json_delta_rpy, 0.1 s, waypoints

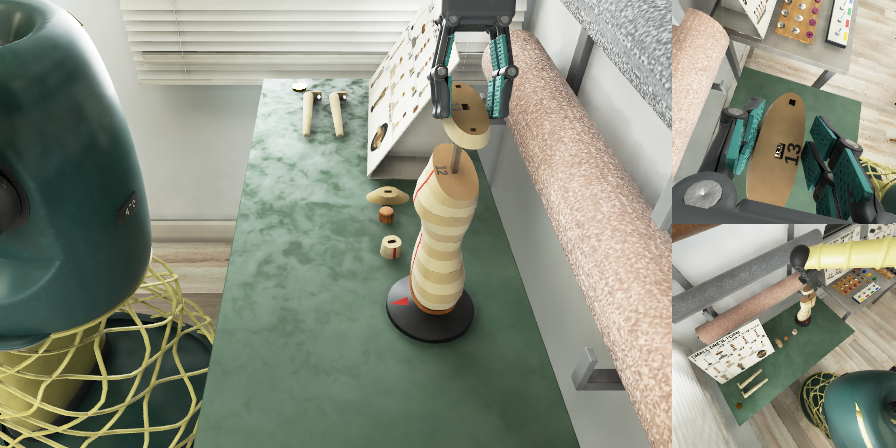R 704 -11 377, 12 -52 -85, -98 -22 0, 51. Base. Camera 678 -607 698, -16 73 -66, 98 22 1

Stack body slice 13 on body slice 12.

{"arm": {"position": {"x": 0.4, "y": -0.1, "z": -3.5}, "rotation": {"roll": 0.0, "pitch": 0.0, "yaw": 0.6}, "grip": 0.35}, "base": {"forward": 0.0, "left": 0.1, "turn_left": 0.0}}
